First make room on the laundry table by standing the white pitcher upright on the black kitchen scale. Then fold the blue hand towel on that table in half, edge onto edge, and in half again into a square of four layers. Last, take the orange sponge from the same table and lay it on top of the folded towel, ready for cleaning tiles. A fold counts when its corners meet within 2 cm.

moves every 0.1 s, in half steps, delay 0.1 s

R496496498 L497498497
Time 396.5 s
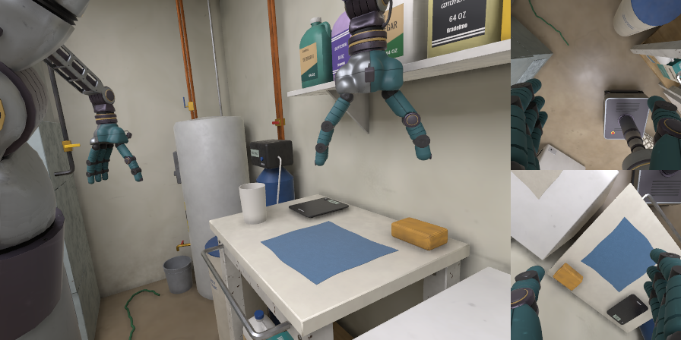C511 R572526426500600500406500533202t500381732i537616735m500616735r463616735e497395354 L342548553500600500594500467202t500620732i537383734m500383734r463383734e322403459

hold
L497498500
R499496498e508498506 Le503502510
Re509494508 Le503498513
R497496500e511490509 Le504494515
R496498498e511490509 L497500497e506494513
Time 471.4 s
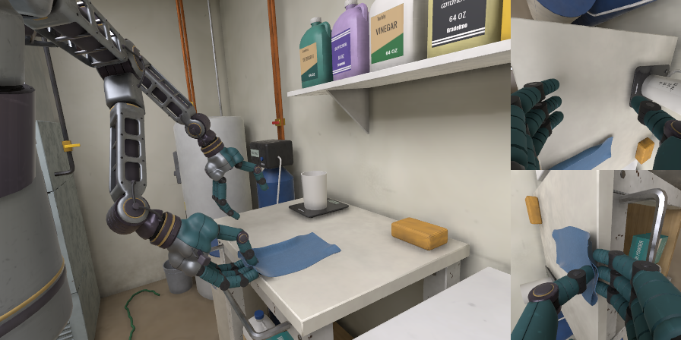C511 R487600434571562534444579473001t500484733i537507734m500512736r463507735e410450458 L487577523543588520580453538140t500586732i537418735m500418735r463418735e378419479

hold
R503494500500500500500
R508486504498500504500e522474505
R521476509496500508500e543450508
R538460518494502515500
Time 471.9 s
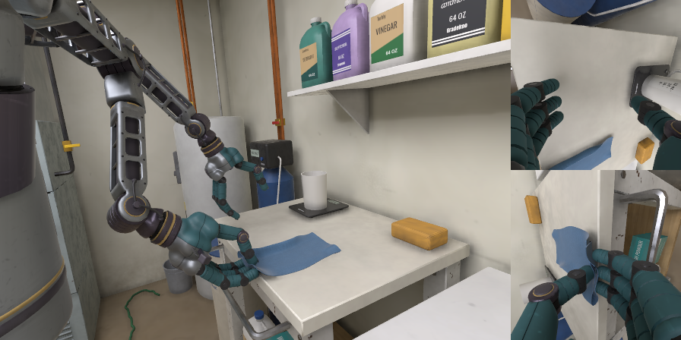C511 R487599434569564533443577472000t500484733i537506734m500513736r463510736e414446458 L487577523543588520580453538140t500586732i537418735m500418735r463418735e378419479

R556446526491502521500
R559442526488502523500r500495498e583362496
R555442525488502526500t500508497r500497499e580366483
R556444526488502529500i500499499m500490496e578362474
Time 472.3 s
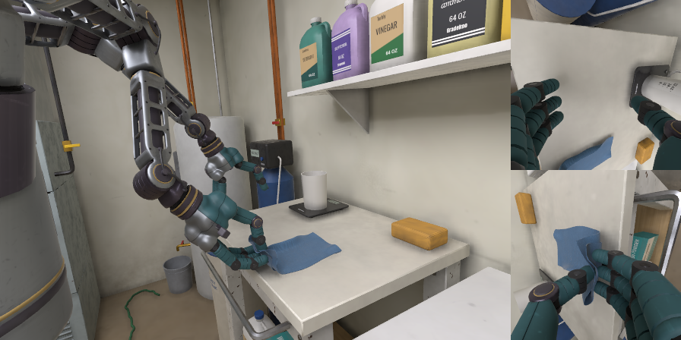C511 R496591439561574529434567468000t500485733i537505734m500513737r463505734e426427458 L487577523543588520580453538140t500586732i537418735m500418735r463418735e378419479

R560444528486502530500t500509496e583368462
R561452530484500531500t500510496i500498499r500498499e595382452
R560460531484500531500m500489496r500498499e613398439
R560472531486500530500t500511496e631420429
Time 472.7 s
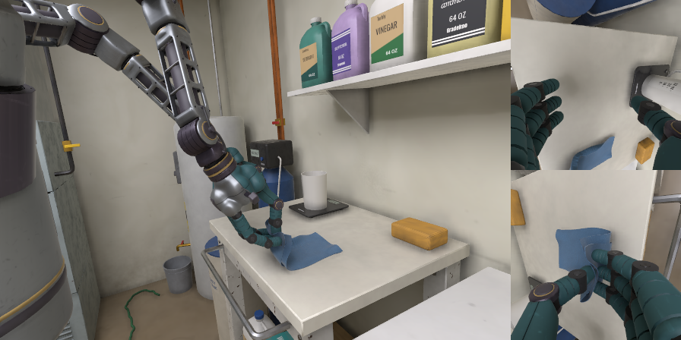C511 R508582444543588521421548462000t500485732i537504733m500514737r463504734e444399451 L487577523542588520580453538140t500586732i537418735m500418735r463418735e378419479

R560484531488500529500t500512495i500498499r500498499e643446422
R558492529489500527500m500488495r500497499e648470415
R554498528491500523500t500513494m500487495
R549506524492500522500i500498499
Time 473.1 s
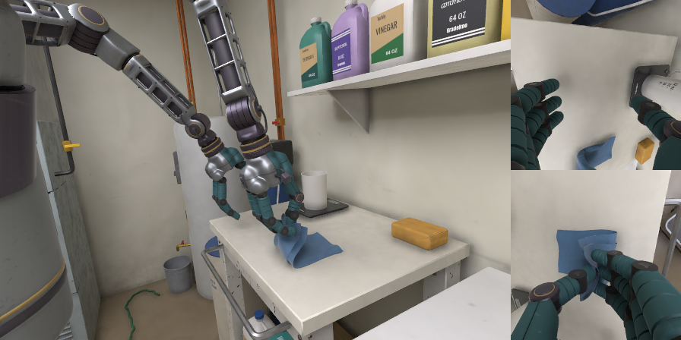C511 R521579451522597509412524458000t500486732i537503733m500514737r463502733e477386432 L488577523542588520580453538140t500586732i537418735m500418735r463418735e378419479

R543512524495500519500t500514494r500498499
R545520522497500518500e620550425
R538524520497500515500e601558436
R528520515499500511500e571550454
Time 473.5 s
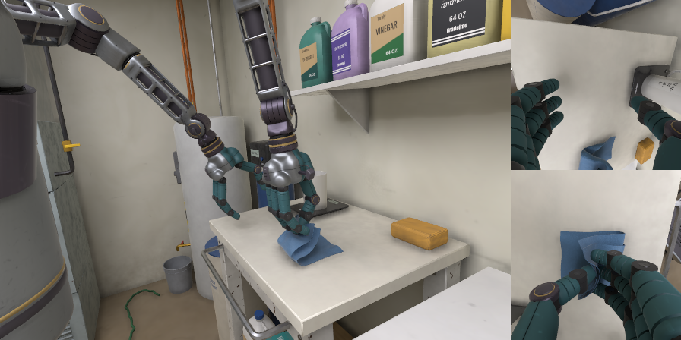C511 R531583455509600502410509457000t500486732i537502732m500514737r463501732e499394418 L487577523543588520580453538140t500586732i537418735m500418735r463418735e378419479

R512510511502500506500t500513494
R500502506 L495496497
hold
R494496500
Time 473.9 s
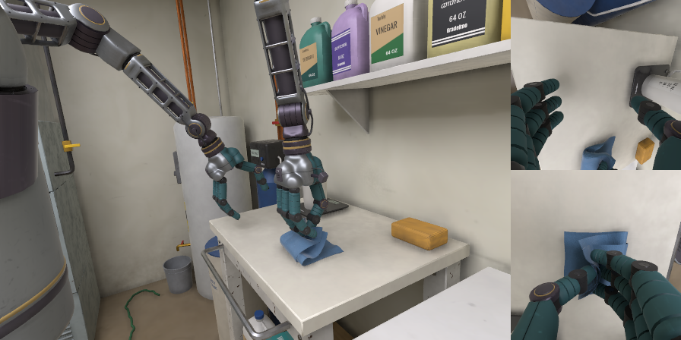C511 R535585457505600501410505457000t500486732i537502732m500514737r463501732e504397415 L488577523542588520580453538140t500586732i537418735m500418735r463418735e378419479

L497496497
hold
hold
R496498498
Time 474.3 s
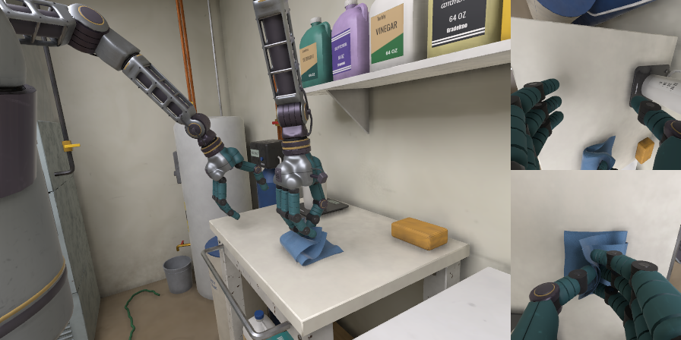C511 R534585457505600502410506457000t500486732i537502732m500514737r463501732e504397415 L487577523542588520580453538140t500586732i537418735m500418735r463418735e378419479

hold
hold
R497496500
hold
hold
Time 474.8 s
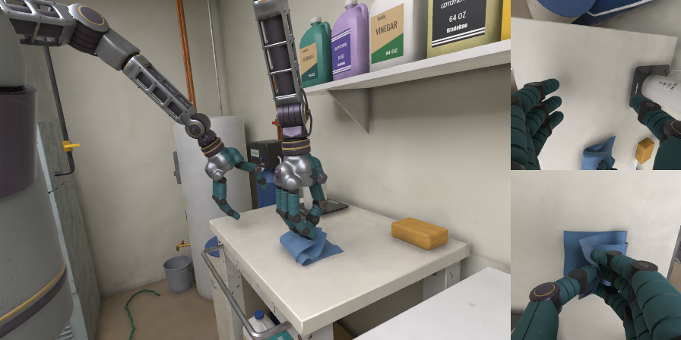C511 R534586458505600502410506457000t500486732i537502732m500514737r463501732e504397415 L487577523543588520580453538140t500586732i537418735m500418735r463418735e378419479

R503498500
R508502504501500502500
R518510506
R524516506
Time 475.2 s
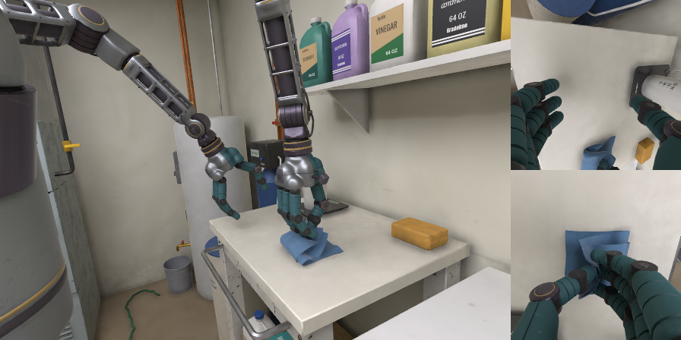C511 R536587459504600502410505457000t500486732i537502732m500514737r463501732e506399414 L487577523543588520580453538140t500586732i537418735m500418735r463418735e378419479

R524522506
R516522507i500499500
R511524504t500508496i500503501m500491496r500503501
R509520505t500505498i500505502m500493497r500506502
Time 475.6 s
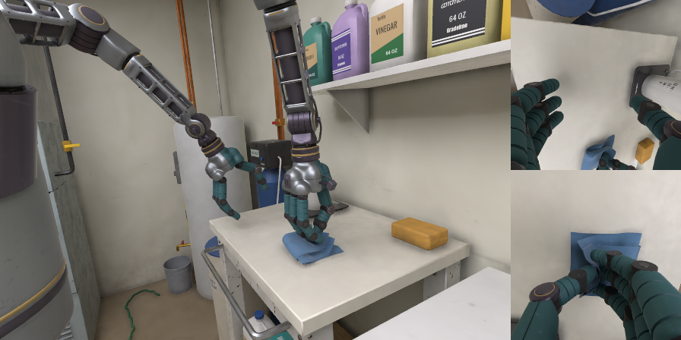C511 R540592460504600502410504457000t500486732i537502732m500514737r463501732e508405413 L488577523542588520580453538140t500586732i537418735m500418735r463418735e378419479

R509510505t500495500i500513502m500501498r500514502
R512500505t500499500i500507502m500497498r500508502
R516492507t500494500i500510501m500502498r500512501
R516490507t500488499i500511500m500509498r500512500
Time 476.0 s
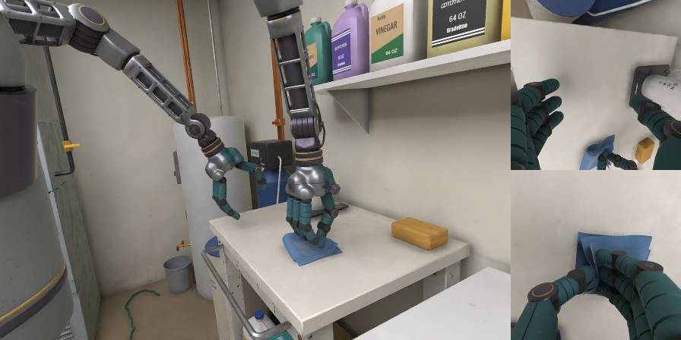C511 R544595462504600502410505457002t500484732i537513735m500514735r463513735e510409413 L487577523543588520580453538140t500586732i537418735m500418735r463418735e378419479

R516492507t500482499i500516500m500517498r500516500
R516494507t500482500i500518500m500518500r500517500
R524490504t500482500i500519500m500518501r500518500
R531486500i500514500m500512501r500513500
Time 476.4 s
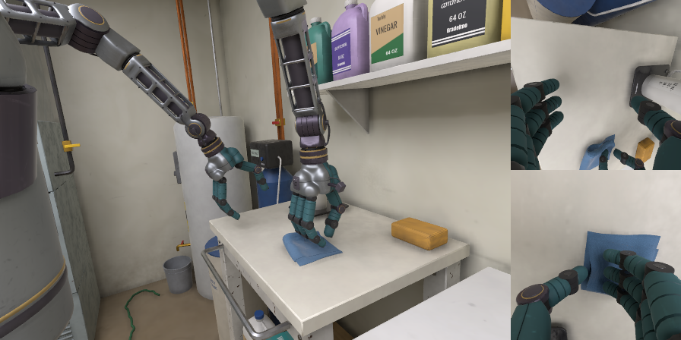C511 R548594463504600502410505457035t500467732i537529734m500531734r463529735e511411412 L487577523542588520580453538140t500586732i537418735m500418735r463418735e378419479

R536484499r500508500
R534484497
R533492499
R524500498
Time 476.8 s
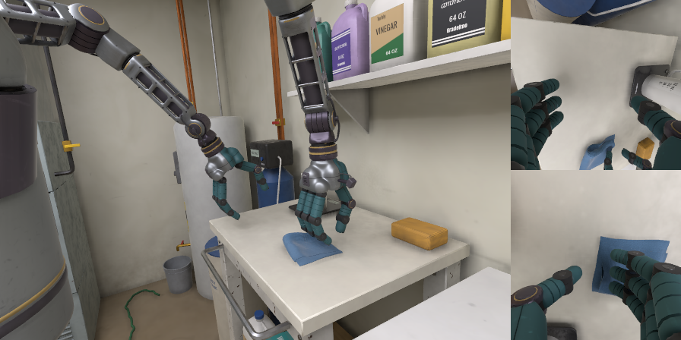C511 R555592463504600502410505457054t500458732i537540735m500540734r463540735e514412409 L487577523543588520580453538140t500586732i537418735m500418735r463418735e378419479

R514508501
R507510499
R503510497
R502504499
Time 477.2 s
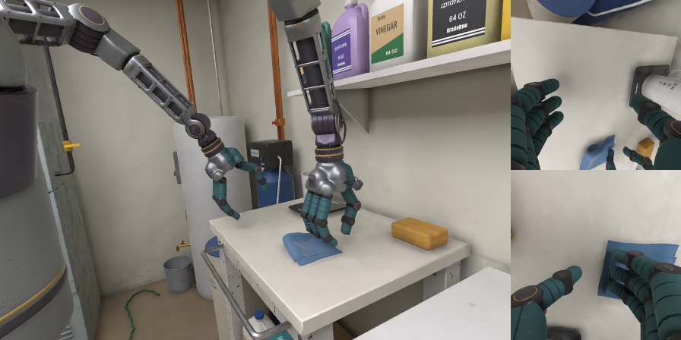C511 R559594463504600502410504457054t500457732i537540735m500540734r463540735e516416407 L487577523542588520580453538140t500586732i537418735m500418735r463418735e378419479

R497484497
R491462495
R478444490
R465438483e486446502
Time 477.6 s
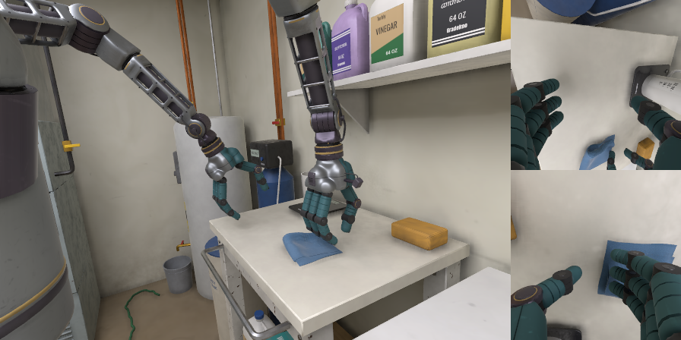C511 R558590463505600503410505457054t500457732i537540735m500540734r463540735e515413407 L488577523542588520580453538140t500586732i537418735m500418735r463418735e378419479

R466448484e487458503
R474464491e493478501
R489484493e498500501
Re503514503
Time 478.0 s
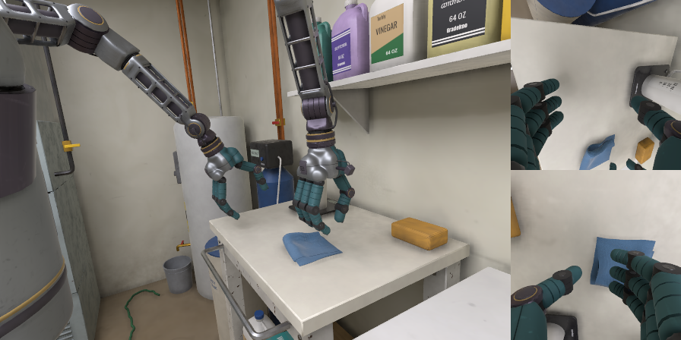C511 R553581460505600503410506457054t500457732i537540735m500540734r463540735e512401406 L487577523543588520580453538140t500586732i537418735m500418735r463418735e377419479

hold
R497494500
hold
hold
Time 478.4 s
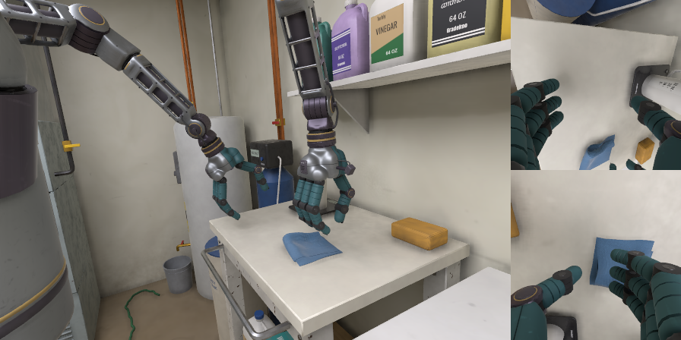C511 R553582460504600502410505457054t500457732i537540735m500540734r463540735e512401406 L488577523542588520580453538140t500586732i537418735m500418735r463418735e378419479

hold
R496494498
hold
hold
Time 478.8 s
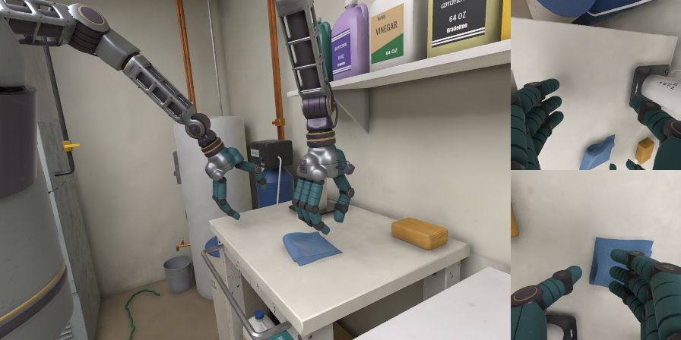C511 R552581460504600502410505457054t500457732i537540735m500540734r463540735e512401406 L488577523542588520580453538140t500586732i537418735m500418735r463418735e378419479

hold
R507494496497492497500t500494500i500505500m500506500r500505500
R520492493496480493500t500489500i500511500m500511500r500511500
R536490490495466488500t500484500i500516500m500516500r500516500
R549490487493454482500t500482500i500518500m500518500r500518500
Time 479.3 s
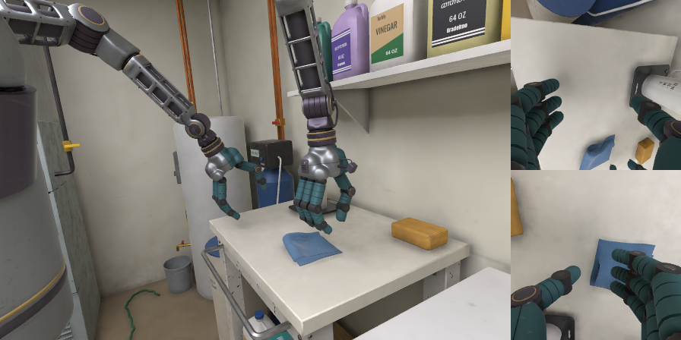C511 R555581459507600501413506451063t500453732i537545735m500545735r463544735e512401406 L487577523543588520580453538140t500586732i537418735m500418735r463418735e378419479

R558488485490448479500t500481500i500518500m500518500r500518500
R558488482490448479500t500480500i500518500m500519500r500519500
R558488482492448478500t500480500i500519500m500518500r500519500e496506508
R558488482492448478500t500480500i500519500m500519500r500519500e501506502
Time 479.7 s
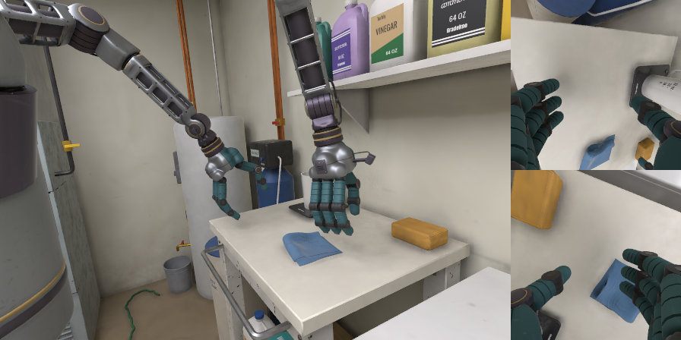C511 R567579457519598500437512423106t500432732i537566735m500566735r463566735e511400408 L487577523542588520580453538140t500586732i537418735m500418735r463418735e378419479

R560488484492448478500t500480500i500519500m500518500r500518500e501508502
R561486486492448478500t500481500i500518500m500518500r500518500e501510504
R560488484492448478500t500484500i500513500m500513500r500513500e493508514
R557488484492450478500t500489500e472508539
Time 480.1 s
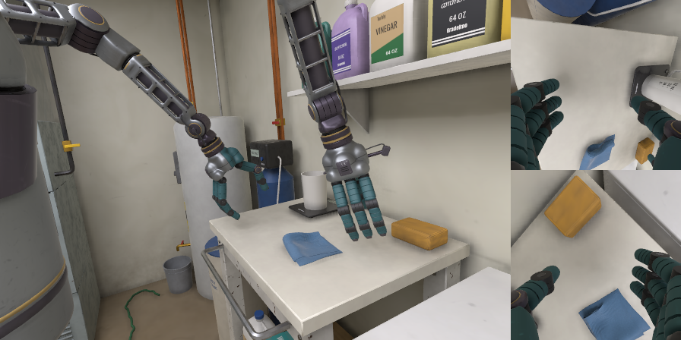C511 R582578454534594505479513403156t500407732i537592735m500591735r463592735e511400407 L487577523542588520580453538140t500586732i537418735m500418735r463418735e378419479

R542490485494462484500e464514551
R528492490495474488500t500498499r500501499e456520560
R524492491495480488500t500500499e444528573 L496496498
R520492493495482488500e425544591
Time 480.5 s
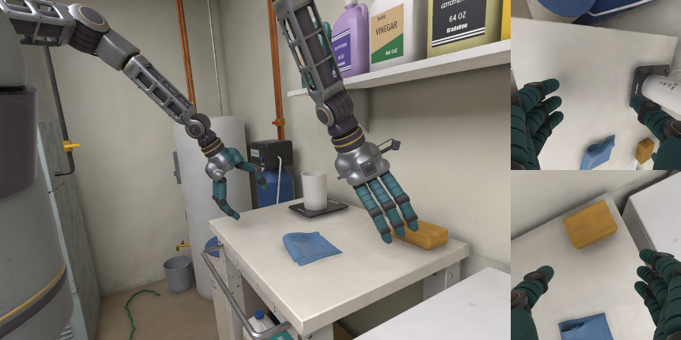C511 R591577452540591512505511401168t500400732i537596735m500596735r463596735e505400415 L487577523543588520580453538140t500586732i537418735m500418735r463418735e378419479

R520492493497482490500r500501500e424556590
R528492490494474487500e431568579
R546490483492464481500e429594578
R547488484492464481500e437600565 L498496494
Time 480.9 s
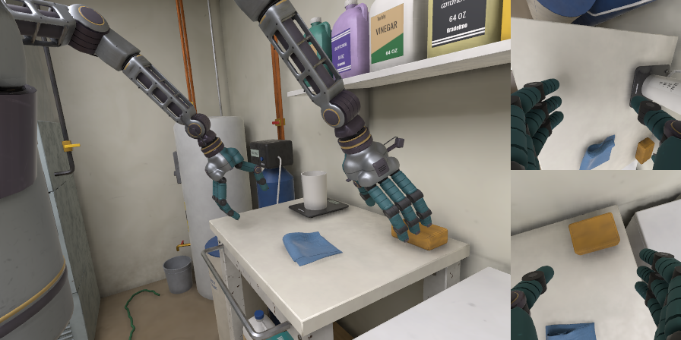C511 R598576450544588518526506404167t500400731i537596735m500596735r463597734e488413434 L487577523543588520580453538140t500586732i537418735m500418735r463418735e378419479

R533488493494472484500e449588548
R516492497497486490500e471560527 L497496497
R503496497e483532514
R499496498
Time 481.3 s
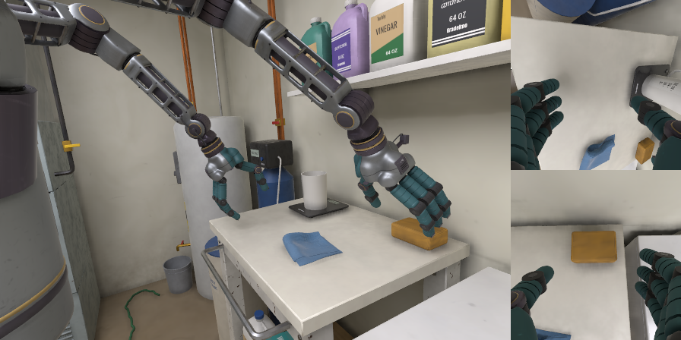C511 R604575449546586523543501410167t500400731i537596735m500596735r463597735e482424440 L487577523542588520580453538140t500586732i537418735m500418735r463418735e378419479

hold
hold
R497496497 L497496497
R497496497
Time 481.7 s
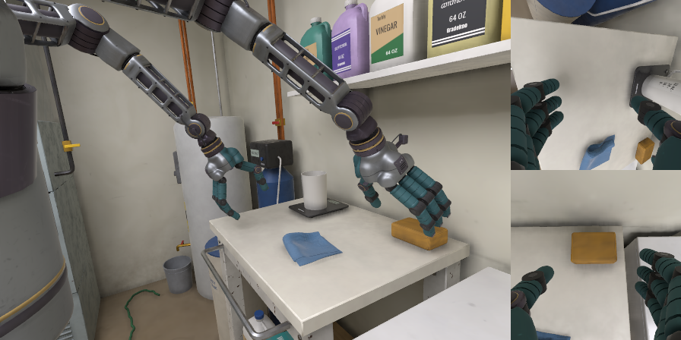C511 R604575449547585522543500410167t500400731i537596735m500596735r463597735e481425441 L487577523543588520580453538140t500586732i537418735m500418735r463418735e378419479

R499498496
hold
R499496496
hold
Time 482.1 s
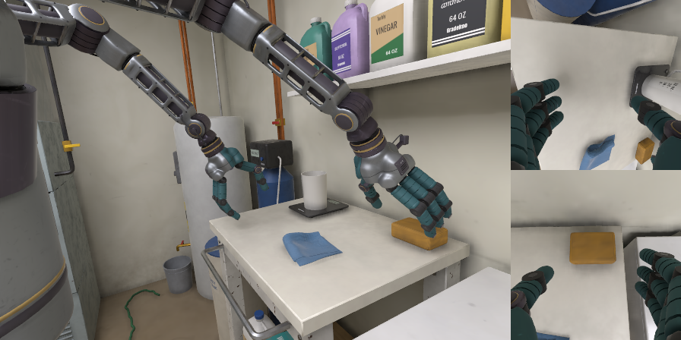C511 R605575448548585522542500409167t500400731i537596735m500596735r463597735e482425441 L488577523542588520580453538140t500586732i537418735m500418735r463418735e378419479

hold
R504504505t500505500i500498499m500497499r500496500e501528502
R516514513502498499500i500497499m500496499r500495500e498554504
R531530524i500496500m500496500e500586503 Le495516504
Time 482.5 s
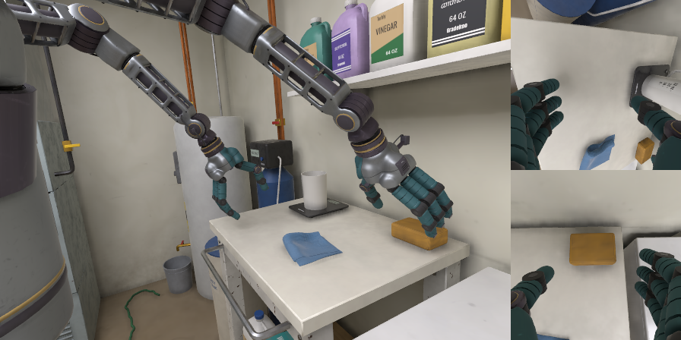C511 R606577450547585523543500410162t500403731i537594735m500593734r463594734e481429441 L487577523543588520580453538140t500586732i537418735m500418735r463418735e378419479

R541540531500496497500t500502501i500499500m500500501r500499500e512590493
R541544531500496497500t500505502i500498501m500498501r500498501e526578481 L497496497
R536540522t500503500i500495500m500494500r500495500
R530534517t500508500i500490500m500490500r500489500
